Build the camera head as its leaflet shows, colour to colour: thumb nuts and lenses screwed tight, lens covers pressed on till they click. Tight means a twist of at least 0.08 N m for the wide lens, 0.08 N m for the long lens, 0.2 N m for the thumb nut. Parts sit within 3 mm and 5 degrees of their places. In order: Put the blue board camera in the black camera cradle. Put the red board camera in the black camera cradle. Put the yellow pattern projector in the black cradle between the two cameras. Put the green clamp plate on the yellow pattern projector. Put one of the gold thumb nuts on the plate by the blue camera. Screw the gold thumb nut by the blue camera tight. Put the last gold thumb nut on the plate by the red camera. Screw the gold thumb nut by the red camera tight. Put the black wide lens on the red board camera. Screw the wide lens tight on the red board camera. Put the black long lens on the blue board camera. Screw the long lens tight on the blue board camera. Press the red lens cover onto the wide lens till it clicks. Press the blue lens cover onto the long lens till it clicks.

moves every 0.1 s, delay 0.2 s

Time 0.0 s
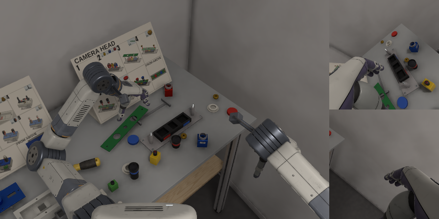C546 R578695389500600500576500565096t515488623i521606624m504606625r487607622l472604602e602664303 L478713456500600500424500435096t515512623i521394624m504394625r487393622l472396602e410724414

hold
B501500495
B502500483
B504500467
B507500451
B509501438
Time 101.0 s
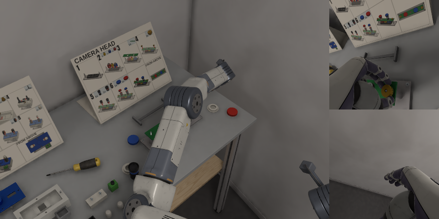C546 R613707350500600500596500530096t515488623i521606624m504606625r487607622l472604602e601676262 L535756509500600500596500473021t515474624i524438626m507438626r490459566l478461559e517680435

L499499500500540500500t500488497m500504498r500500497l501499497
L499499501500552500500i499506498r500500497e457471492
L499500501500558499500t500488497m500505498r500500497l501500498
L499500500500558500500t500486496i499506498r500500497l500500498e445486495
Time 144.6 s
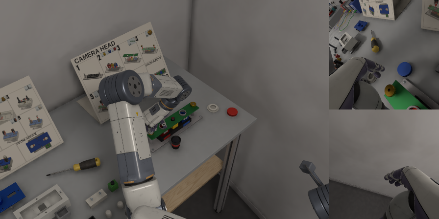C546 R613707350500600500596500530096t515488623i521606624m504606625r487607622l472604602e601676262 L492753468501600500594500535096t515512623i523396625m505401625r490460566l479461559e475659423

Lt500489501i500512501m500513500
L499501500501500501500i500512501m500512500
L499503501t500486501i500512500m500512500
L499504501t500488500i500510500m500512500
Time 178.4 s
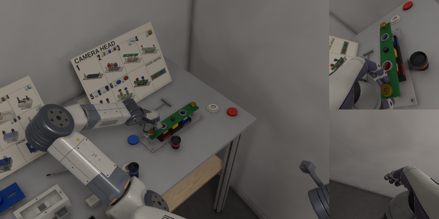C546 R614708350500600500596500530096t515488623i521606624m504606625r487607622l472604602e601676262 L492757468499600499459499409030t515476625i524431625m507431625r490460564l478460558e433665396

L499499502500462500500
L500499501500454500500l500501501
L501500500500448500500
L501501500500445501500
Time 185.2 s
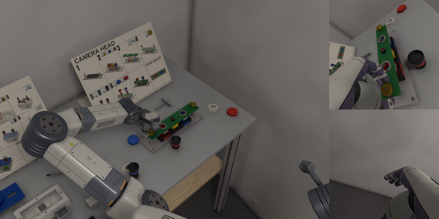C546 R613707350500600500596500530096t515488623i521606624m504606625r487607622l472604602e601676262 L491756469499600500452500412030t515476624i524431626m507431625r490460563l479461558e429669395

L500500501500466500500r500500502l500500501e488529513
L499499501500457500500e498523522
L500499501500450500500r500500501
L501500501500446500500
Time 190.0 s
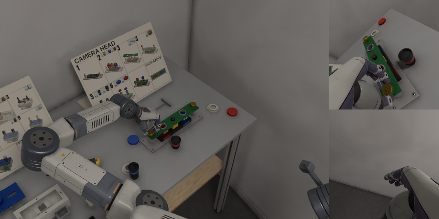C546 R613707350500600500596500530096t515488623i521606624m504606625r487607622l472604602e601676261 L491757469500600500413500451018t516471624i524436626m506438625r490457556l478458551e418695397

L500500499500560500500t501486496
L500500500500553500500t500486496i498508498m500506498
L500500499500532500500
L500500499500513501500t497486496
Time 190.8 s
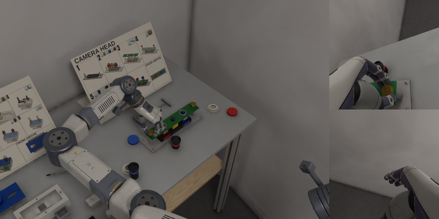C546 R613707350500600500596500530096t515488623i521606624m504606625r487607622l472604602e601676261 L492757469501600500406501535018t519471625i523438626m506439625r490457556l478458551e426710414

L500500499500496501500t501500500i500499500m500499500
L499500499500490500500t501502500i500497500m500497500
L499500500500482500500t500504500i500495500m500496500
L499500500500469500500t498505500i500494500m500494500r500501502l500501501
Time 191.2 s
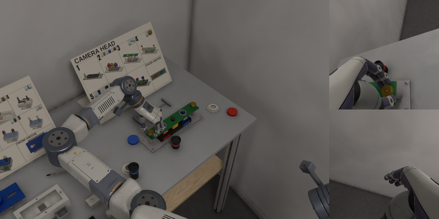C546 R613707350500600500596500530096t515488623i521606624m504606625r487607622l472604602e601676261 L492757469500600500404500529021t519473625i523437626m506437625r490457556l478458551e425710412

L500500500500458500500t497503500m500494500r500502506l501502505
L499499500500452500500t497500500m500497501r500501504l500501504
L500499500501450500500r501503504l500500504
L500499500501454500500r501502504l501501504
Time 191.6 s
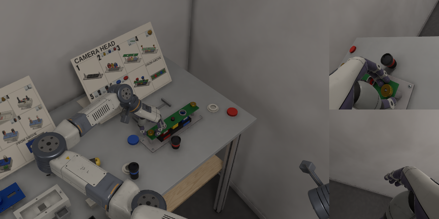C546 R613707350500600500596500530096t515488623i521606624m504606625r487607622l472604602e601676261 L491757469500600499403499478031t517477625i523431626m506430625r490459561l478460554e419704402

L501500500501458500500t499500500l501501504e511439484
L500500500501464499500r500500502
L501499499501477499500r499499501
L501499499500490499500r499499501l500500501
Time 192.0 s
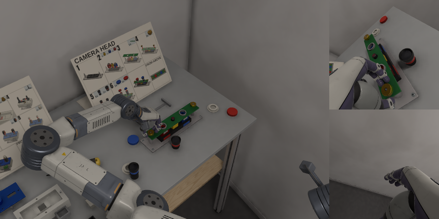C546 R613707350500600500596500530096t515488623i521606624m504606625r487607622l472604602e601676262 L491757469499600500431499427030t515476625i523431626m506431626r491461564l479461559e422681395

Lr500499501
L499501501500500500500
hold
Lt500494500i500505500m500506500
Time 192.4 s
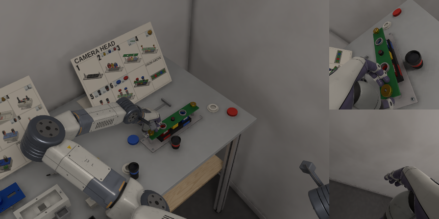C546 R613707350500600500596500530096t515488623i521606624m504606625r487607622l472604602e601676261 L492756469500600500438500421030t515476625i523431626m506431626r490460566l479461560e424677395

L500500499500501500500
L499500499500503500500t500494500i500506500m500506500
L499500500500504500500t500499500m500502500
L499500500500506500500t501489497i499505498m500507497r500500499l500500499
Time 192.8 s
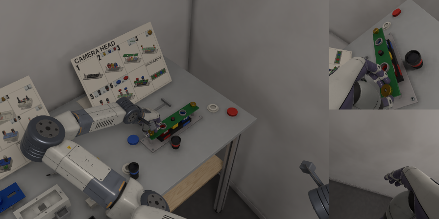C546 R613707350500600500596500530096t515488623i521606624m504606625r487607622l472604602e601676261 L492756469500600500437500423021t515471625i523435626m506435626r490460566l479461560e424678394

L499500500500509500500t502479492i499510496m500512494r500500497l501500497
L499500500500516500500t502477492i499511496m500512494
L499499500500527500500t501478492i498512497m500513495r500500497l501499497
L500499500500536500500t500475490i498514496m499514494r500500497l500500498
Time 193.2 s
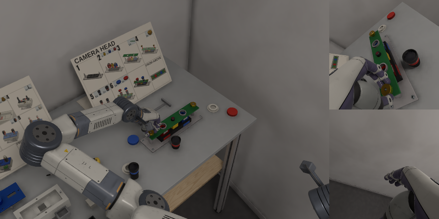C546 R613707350500600500596500530096t515488623i521606624m504606625r487607622l472604602e601676261 L491757469500600500427500432017t517469624i524436625m506436625r490460563l479461557e420685395

L500499500500540500500t498472488i497517494m499516493l500500498
L500499499500541500500t497470487i497518493r500500497l500500498
L500499500500541500500m500516492l500499498
L500499501500541501500t494472488i498515495r500499497l500499498
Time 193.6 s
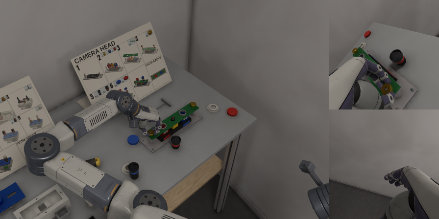C546 R613707350500600500596500530096t515488623i521606624m504606625r487607622l472604602e601676261 L491757469501600500403501477015t521467624i523437625m505437625r491460560l479460555e418703401

L499500501500541501500t492474489m501515493l500499498
L499499501500534500500t490475489i499514495m502513494l500499498
L499499502500519500500t488478491i499512496m502513495r499499499
Lt486481492i499508497m500512495r499499499l500499499
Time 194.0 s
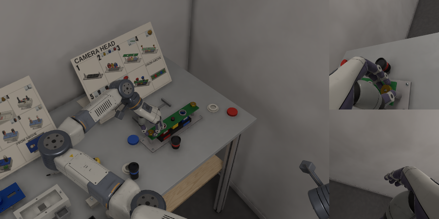C546 R613707350500600500596500530096t515488623i521606624m504606625r487607622l472604602e601676261 L491756468501600500405501530011t524465623i523441624m506437625r491459557l478459552e425710412

Lt485482493i499506498m500511496
Lt484485493i499505498m500511495r500499499
L500500504t491489496i499504499m500509497
L501500503501498501500t496495499i500502500m500504499
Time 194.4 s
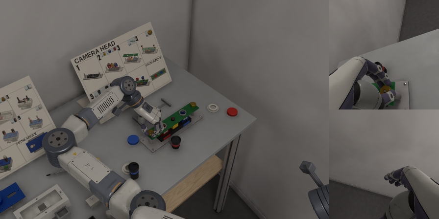C546 R613707350500600500596500530096t515488623i521606624m504606625r487607622l472604602e601676261 L491756468501600499406501535012t523465623i524440624m506436626r490458556l478458551e426710413

L501501502501495501500t502499500i500500499m499500500r500501500
L501501502501488501500t502501499i500498499m500498499
L501501502500479501500t501502499i500496499m500495499
L500501501500467500500t496506500i500493501m500494500r500500503l500502503
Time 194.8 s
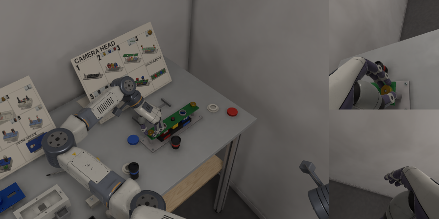C546 R613707350500600500596500530096t515488623i521606624m504606625r487607622l472604602e601676261 L492756469500600500403500525018t524469624i524437624m506435625r490458556l478458551e425710412

L500500500500457500500t492507500i499492501m500496500r500501503l500501503
L499500500501451500500t490506500i499496501r500501507l500501503e485467466
L500499500501450500500t495502501
L500500499501454500500l501502504
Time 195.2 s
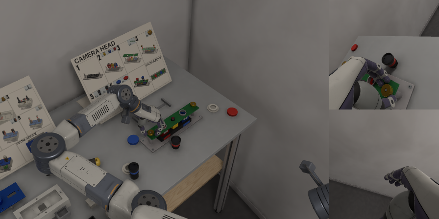C546 R613707350500600500596500530096t515488623i521606624m504606625r487607622l472604602e601676261 L492757469500600500403500474031t517476624i524430625m506430625r490460560l478459554e419702401

L501500500501460500500r500500502
L500500500501467499500t500499500r500500502l501501503
L501499500500480499500r500500502l500500502
Lm501501500
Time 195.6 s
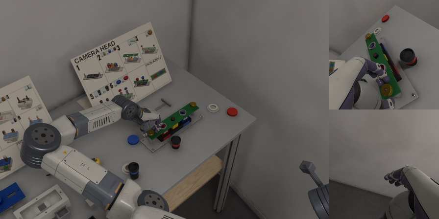C546 R613707350500600500596500530096t515488623i521606624m504606625r487607622l472604602e601676262 L491757469499600500433500426031t515476625i523431625m506430625r490460565l479461558e423680395

L500500500l500500501
hold
hold
L500500500
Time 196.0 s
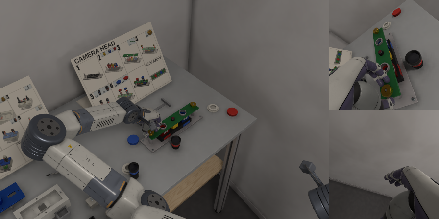C546 R613707350500600500596500530096t515488623i521606624m504606625r487607622l472604602e601676262 L492757469500600500438500422030t515475625i523431625m507431625r490460566l478461559e425676395

Lt500495500i500504500m500505500
L499500499500501500500
L499499499500502500500t500495500i500505500m500505500
L500499499500503500500t500495500i500505500m499500500
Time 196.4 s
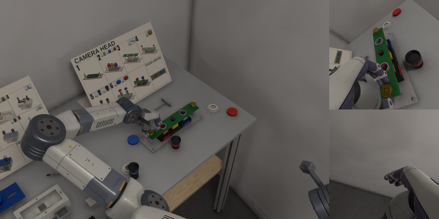C546 R613707350500600500596500530096t515488623i521606624m504606625r487607622l472604602e601676261 L492756469500600500437500422023t515472625i523434625m507434625r490460566l478461559e425676395

L500500499500505500500t500499500i500501500m499502500
L500500499500508500500t501485495i499506498m499509497r500500498l500500499
L499500500500513500500t503473489i498512496m500515494r500500497l501500497
L499500501500524500500t502477491i498511496m500513494
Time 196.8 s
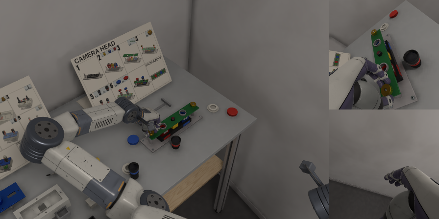C546 R613707350500600500596500530096t515488623i521606624m504606625r487607622l472604602e601676261 L492756468500600500432500427020t515470625i524436625m506435626r490460566l478461559e422680394

L500500501500534500500t501476491i498512496m500514494r500500497l501499497
L500500500500540500500i498514496m499514494r500500497
L501499500500541500500t498473489i498515495m500514494l501499498
L501499499500541500500t497471487i498518494m500514493r500500497l500500498
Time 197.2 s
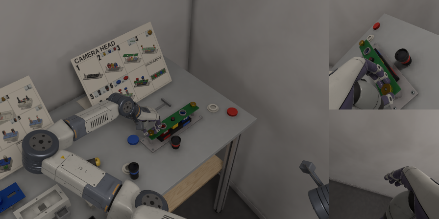C546 R613707350500600500596500530096t515488623i521606624m504606625r487607622l472604602e601676261 L491756469500600500409500459016t520468624i523435625m505437625r490460562l479460555e418698398

L501499499500541500500t495469486i498519493m500514493l500500498
L500500499500541501500t492470487i498517494r500499497l500500498
L500500501500537501500t491472488i498513495l500499498
L500500502500524500500t490475489i498511496m501514494
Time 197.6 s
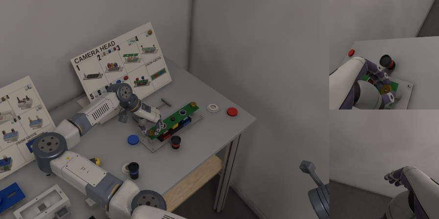C546 R613707350500600500596500530096t515488623i521606624m504606625r487607622l472604602e601676261 L491756468501600500401501514012t523466623i523439624m504438625r490460559l479460553e422709408

Lt488478490i499507497r499499499
Lt487481492i500506498m501513495r499499499l500499499
Lt485483493
Lt488485494i499505499m501512495r500499499
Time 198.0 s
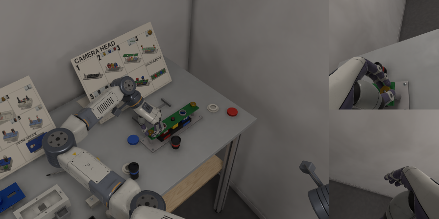C546 R613707350500600500596500530096t515488623i521606624m504606625r487607622l472604602e601676261 L491756468501600500406501535010t523464623i523441624m505437625r490458557l478459551e425710413

L501500504501498501500t494493498i499502500m501506498
L501500504501496501500t500499500i500499500m499500500r500500501l500501500
L501501503500490501500t500502500i500498500m499498500r500501501
L501501503500482501500t499503500i500496500m499496500
L500501502500471501500t495507500i500492500m500493500r500500502l501500501
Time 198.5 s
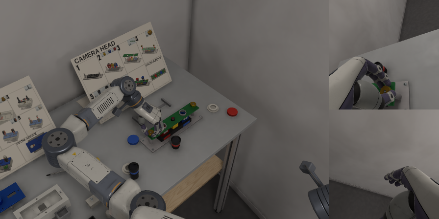C546 R613707350500600500596500530096t515488623i521606624m504606625r487607622l472604602e601676261 L492756468501600500405501532013t525466624i524440625m505436626r490458557l478459551e425710412

L500500501501459501500t491509500i500491500m501496500r500501504l501501505
L500500500501452500500t489508500i500494501m502498500
L500499500501449500500t493504500i500498501r500502504l500501503e490458468
L499500500501453500500t498500501r500502503l500500502
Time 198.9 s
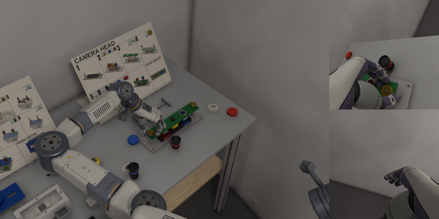C546 R613707350500600500596500530096t515488623i521606624m504606625r487607622l472604602e601676262 L492757469499600500401499488029t519475624i524431625m505431625r490459560l479460554e419703402

L500500500501459500500t500499500i500501500r500501503
L501500500501463499500l500500502e522435491
L501499500501475499500
L501500499r500499501l500500502
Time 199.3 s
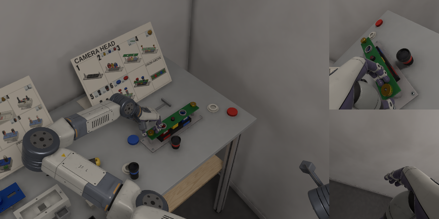C546 R613707350500600500596500530096t515488623i521606624m504606625r487607622l472604602e601676261 L491757469499600500426499432031t515476624i524430625m506431625r490461564l478460557e422681395

L500500500r500499501
Lr500499501l501500501
hold
Lr500500501
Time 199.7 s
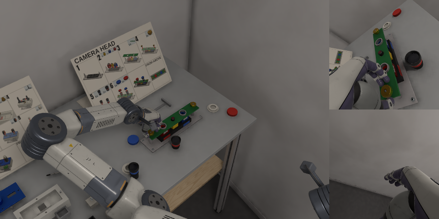C546 R613707350500600500596500530096t515488623i521606624m504606625r487607622l472604602e601676261 L492756469500600501438500422030t515476624i524431625m506431625r490460565l478461559e425675395

Lt500497500i500504500m500504500
L499500499499501500500t500491500i500505500m500505500
L499500499499502500500t500494500i500505500m500505500
L499500499499503500500i500505500m500505500
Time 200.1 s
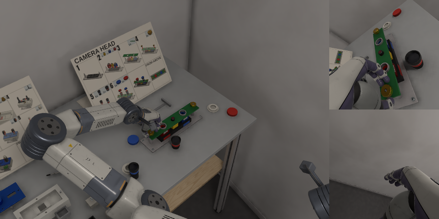C546 R613707350500600500596500530096t515488623i521606624m504606625r487607622l472604602e601676261 L492756469500600501438500422027t515474624i524433625m506433625r490460566l479461559e425675395

L500500499500504500500t500498499i500502499m500503498
L500500499500507500500t502483495i499509497m500510496r500499498l500500499
L499500499500511500500t503470488i498515495m499515493r500500497l500500497
L499500500500520500500t504466484i497517493m499519491r500500497
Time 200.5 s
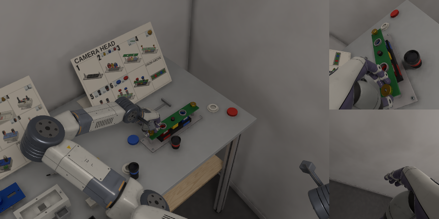C546 R613707350500600500596500530096t515488623i521606624m504606625r487607622l472604602e601676261 L492756468500600500434500425020t515470624i524436625m506435626r490460566l479461559e423679394

L499500501500531500500i497516494r500500497l501500497
L500499501500539500500t501468485i497518493m500520491r500500497
L500499501500541500500t498468485r500500497l501499498
L500499500500541500500t494469486m500517492r500500497l500500498
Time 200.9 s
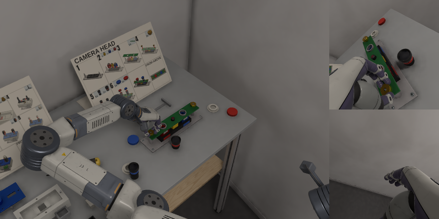C546 R613707350500600500596500530096t515488623i521606624m504606625r487607622l472604602e601676261 L491756468500600500414500449015t521466623i524437625m505436625r490460562l479460556e418696398

L500499499500541500500t491471487i497517494m500515493l500500498
L499499500500540501500t490474488i497513495m500514493r500499497l500500498
L499500502500539501500t488477490i498509497m501513495l500499498
L499500504500528500500t488480491i499504498m501514494
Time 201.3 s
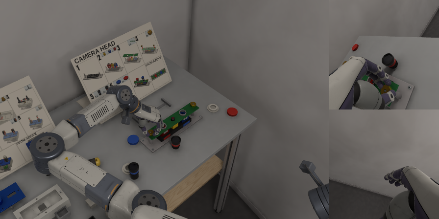C546 R613707350500600500596500530096t515488623i521606624m504606625r487607622l472604602e601676261 L492756468500600500400500503011t524465623i524442624m505437625r490460559l479460553e422708408

L500500505500513500500t487483493i499503499m500513494r499499499l500499499
Lt485486494m500512495l500499499
Lt486488495i500501500r500499499
Lt486489495i500501500r500499499
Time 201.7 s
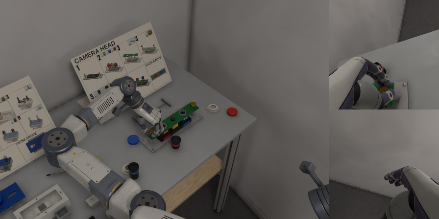C546 R613707350500600500596500530096t515488623i521606624m504606625r487607622l472604602e601676261 L491756467500600499407501536007t523462622i523444623m507437625r490459557l478459551e425709413

Lt494493498m499507497
Lt499498500i499500500m499501500r500500501
Lt500501500i500498500m500498500r500501501
Lt499503500i500496500m500496500
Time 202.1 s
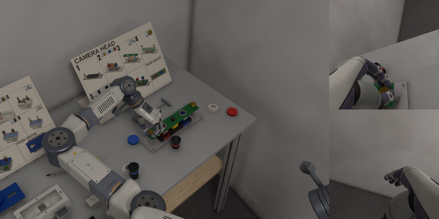C546 R613707350500600500596500530096t515488623i521606624m504606625r487607622l472604602e601676261 L491756467500600499407501536009t523463623i523443624m507436625r490458556l478458551e426709413

L500500504501499501500t496510500i500492500m500493499r500501501l500501501
L500500503t492525501i501477501m500481500r500501504l500502504
Lt489529500i500474501m500485500l500501503
Lt494517500i500484500r499499505l501501505
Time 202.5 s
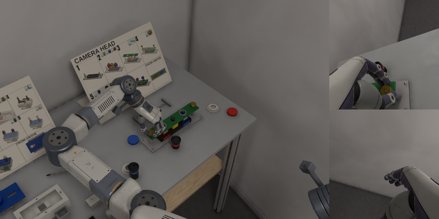C546 R613707350500600500596500530096t515488623i521606624m504606625r487607622l472604602e601676261 L491756469500600500406500535031t521475624i523431625m507426625r490459558l478459552e426709413

Lt497504500i500497500r500500505
Ll501501504
Lr500500502
L500500500r500500501l500500502
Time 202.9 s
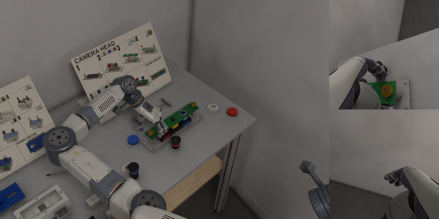C546 R613707350500600500596500530096t515488623i521606624m504606625r487607622l472604602e601676261 L491756469500600500406500535059t515491624i524416625m507417625r490460565l479461558e426709413

L501496500500498500500r500500501
L504488499500493500500
L509484498500488500500
L515488497500484500500
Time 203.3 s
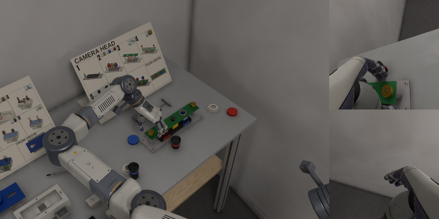C546 R613707350500600500596500530096t515488623i521606624m504606625r487607622l472604602e601676261 L492754469499600500405500531058t515490624i524417625m507417625r490460566l479461559e426708413

L520494496500481500500
L524497496500479500500
L524498496500480499500
L524499496501480499500
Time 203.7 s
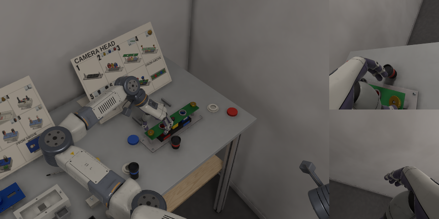C546 R613707350500600500596500530096t515488623i521606624m504606625r487607622l472604602e601676261 L499751467499600499400499507058t515490624i524417625m507417625r490460566l479461559e424705410

L523500496501479500500
L524500496500480500500
L524500496500480500500
L523501496500480500500e508474501
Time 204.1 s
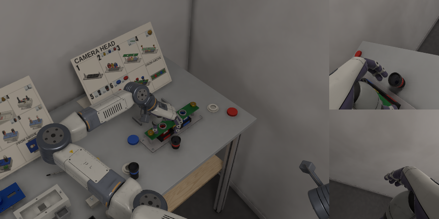C546 R613707350500600500596500530096t515488623i521606624m504606625r487607622l472604602e601676261 L509750466499600500402499478058t515490624i524417625m507417625r490460566l479461559e424699409

L519501497500483499500e509475501
L511500498500490499500
L504500499
hold
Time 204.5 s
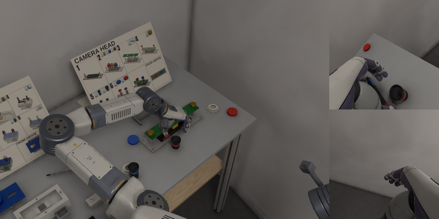C546 R613707350500600500596500530096t515488623i521606624m504606625r487607622l472604602e601676262 L516751464499600499409499457058t515490624i524417625m507417625r490460566l479461559e428690410

hold
hold
hold
L499508501
L499517502501501500500
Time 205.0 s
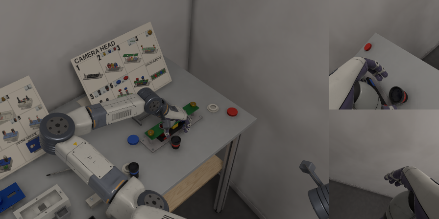C546 R613707350500600500596500530096t515488623i521606624m504606625r487607622l472604602e601676262 L516751464500600500410500457058t515490624i524417625m507417625r490460566l479461559e428690410

L500523501
L500524500
L500521500
L500517500
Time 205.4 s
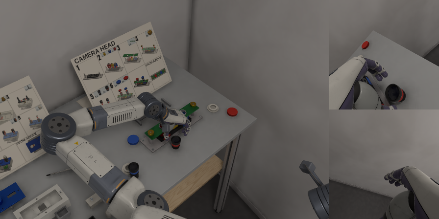C546 R613707350500600500596500530096t515488623i521606624m504606625r487607622l472604602e601676262 L516759465500600500409500458058t515490624i524417625m507417625r490460566l479461559e428691411

L500509500
L500504500
hold
hold
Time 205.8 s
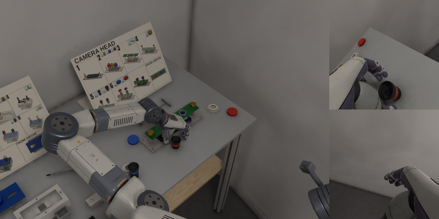C546 R613707350500600500596500530096t515488623i521606624m504606625r487607622l472604602e601676262 L516763465500600500409500458058t515490624i524417625m507417625r490460566l479461559e429692412

hold
Lt500495500i500505500m499505500
hold
Lt500495500i500505500m500505500
Lt500496500i500505500m500505500
Lt500496500i500505500m500505500
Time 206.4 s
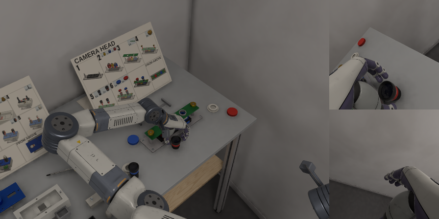C546 R613707350500600500596500530096t515488623i521606624m504606625r487607622l472604602e601676262 L516763465500600500409500458049t515486624i524422625m506422625r490460566l479461559e429692412

Lt500496500i500505500m500505500
Lt500496500i500505500m500505500
Lt500496500i500505500m500505500
Lt500496500i500505500m500505500
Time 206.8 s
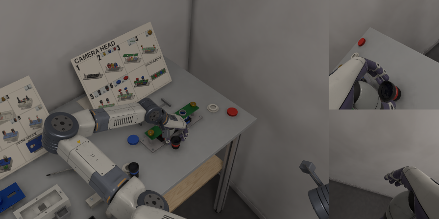C546 R613707350500600500596500530096t515488623i521606624m504606625r487607622l472604602e601676262 L516763465500600500409500458038t515481624i524428625m506428625r490460566l479461559e429692412

Lt500501500i500505500m500499500
Lt501493499i500503499m500503499r500500499
Lt501484496i499505498m500507497r500500497l500500497
L500498500t502479495i499507498m500509497l501500497
